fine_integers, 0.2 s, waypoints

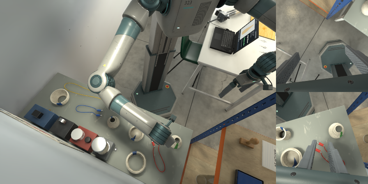R 586 -265 230, -14 31 -94, 91 41 0, 31. L 493 169 336, 0 0 -100, 0 -100 0, 128. Base. Camera 718 -484 1034, -46 17 -87, 28 96 4
58570,-26452,22952,-15445,-23793,-2744,3120,49349,16927,33649,-31410,11,35,12800,0,0,0

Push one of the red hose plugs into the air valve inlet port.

58770,-26251,20546,-12353,-25339,-2200,3120,49341,16898,33656,-31399,12,28,12800,0,-1,6
